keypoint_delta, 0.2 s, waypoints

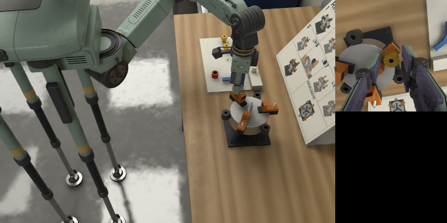R 186 849 761, 0 100 0, 19 0 98, 31. Base. Camera 1009, -3 79 61, 100 4 0

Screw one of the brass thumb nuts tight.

R500500500527499502474499498 B500500500
